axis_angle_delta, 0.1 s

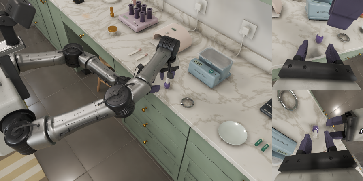R 700 -255 115, 0 0 -100, -91 41 0, 40. L 662 -214 42, 93 -27 -26, -27 -96 0, 55. Base. Camera 131 -868 927, 36 56 -74, 82 -57 -3

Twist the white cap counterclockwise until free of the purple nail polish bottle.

right position: 1.4 0.8 -0.5; rotation: 0.00 0.00 -1.00 21.5
left position: 1.0 -1.1 -0.1; rotation: -0.24 -0.96 -0.13 3.9
